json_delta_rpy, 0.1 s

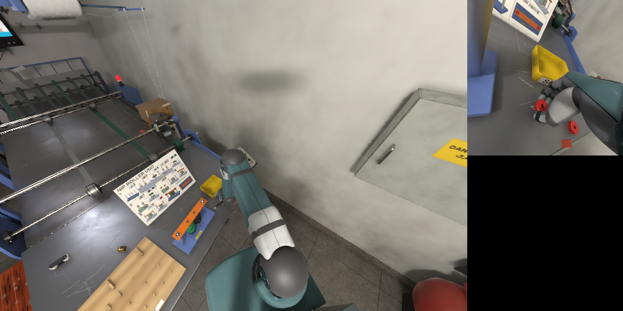R 573 38 20, 0 0 -100, 100 5 0, 23, tips 15 26 124, 24 64 126, 6 65 125. Base. Camera 18 146 993, 68 -24 -69, -33 -94 0

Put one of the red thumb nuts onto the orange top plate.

{"arm": {"position": {"x": -1.8, "y": 4.8, "z": 16.7}, "rotation": {"roll": 0.1, "pitch": 0.0, "yaw": 0.6}, "grip": 0.09}}
